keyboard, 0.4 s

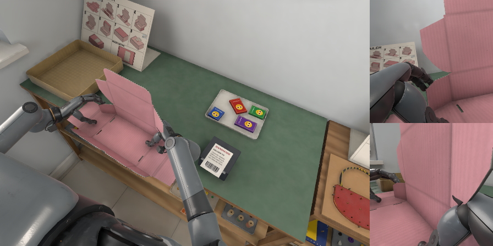R -101 745 478, -69 71 17, -10 -32 94, 61, tips 17 9 121, 27 87 125, 6 86 124, -16 86 121. L -325 735 570, 71 68 18, -32 54 -78, 72, tips 22 -5 124, 28 -93 125, 6 -93 124, -17 -94 121. Base. Camera 773, 6 81 58, 100 -7 0

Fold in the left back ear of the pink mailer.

R> z11 L> d2 r1 s12 i10 e11 l2 x9 thumb 0 -6 0 index 1 -4 0 middle 0 4 0 ring 0 7 0
